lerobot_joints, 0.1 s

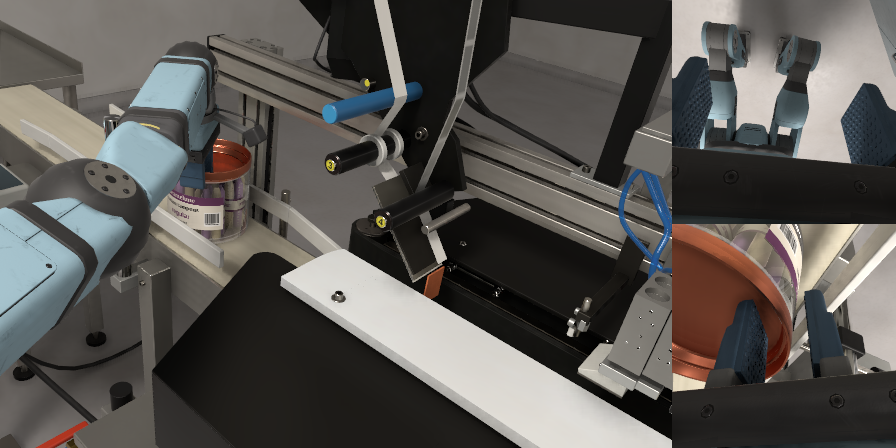R joints 84 17 -60 19 60 -85 -82, 879 -420 131, 14 -2 -99, -98 16 -14, 30. L joints 104 12 -82 88 -77 102 -102, 550 -25 335, 0 0 -100, 0 -100 0, 94. Torso joints 185. Camera -4 -555 566, 86 -9 -50, -4 -99 11
{"right_j1.pos": 84.0, "right_j2.pos": 17.3, "right_j3.pos": -59.6, "right_j4.pos": 19.0, "right_j5.pos": 60.0, "right_j6.pos": -85.5, "right_j7.pos": -81.6, "right_grip.pos": 32, "left_j1.pos": 103.9, "left_j2.pos": 12.1, "left_j3.pos": -81.5, "left_j4.pos": 88.0, "left_j5.pos": -76.6, "left_j6.pos": 101.6, "left_j7.pos": -101.7, "left_grip.pos": 100, "t1.pos": 185.1}

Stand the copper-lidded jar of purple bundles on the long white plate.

{"right_j1.pos": 84.0, "right_j2.pos": 17.0, "right_j3.pos": -59.5, "right_j4.pos": 18.3, "right_j5.pos": 59.9, "right_j6.pos": -85.1, "right_j7.pos": -81.8, "right_grip.pos": 32, "left_j1.pos": 103.9, "left_j2.pos": 12.1, "left_j3.pos": -81.5, "left_j4.pos": 88.1, "left_j5.pos": -76.6, "left_j6.pos": 101.6, "left_j7.pos": -101.7, "left_grip.pos": 100, "t1.pos": 185.1}
